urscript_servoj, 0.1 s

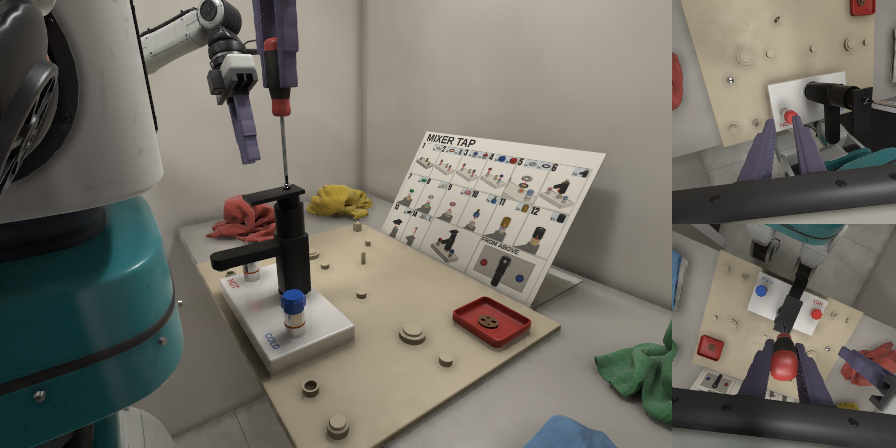R joints 147 -8 -108 74 -29 87 56, 333 99 393, 1 0 -100, -24 97 0, 29. L joints 95 80 -73 124 117 -93 49, 333 264 261, 0 -33 -94, 0 -94 33, 24. Torso joints 352. Base. Camera 117 -397 382, 49 79 -36, 85 -53 -2
servoj([2.5652, -0.1364, -1.8934, 1.2968, -0.5089, 1.5234, 0.9843]) # right
rq_move(198) # right
servoj([1.6657, 1.3987, -1.2770, 2.1682, 2.0408, -1.6230, 0.8513]) # left
rq_move(207) # left
set_torso([0.352])
set_base([0.000, 0.000, 0.0000])

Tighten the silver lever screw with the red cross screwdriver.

servoj([2.5610, -0.1346, -1.8874, 1.2926, -0.5142, 1.5299, 0.9625]) # right
rq_move(254) # right
servoj([1.6656, 1.3990, -1.2773, 2.1693, 2.0403, -1.6222, 0.8516]) # left
set_base([0.000, 0.000, 0.0002])
